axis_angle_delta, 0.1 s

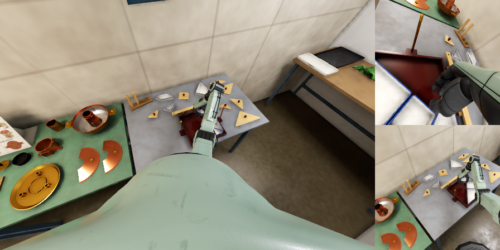R 675 -114 902, -8 -22 -97, 28 93 -24, 20, tips 20 36 149, 30 75 150, 8 76 150, -13 48 79. Base. Camera 99 -1 1665, 54 -1 -84, -1 -100 0

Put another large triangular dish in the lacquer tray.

position: 3.5 -0.4 0.0; rotation: -0.62 -0.33 -0.71 1.0; gripper: 2.0; thumb: 0.0 -0.1 0.0; index: 0.0 0.0 0.0; middle: 0.0 0.0 0.0; ring: 0.0 0.0 0.0
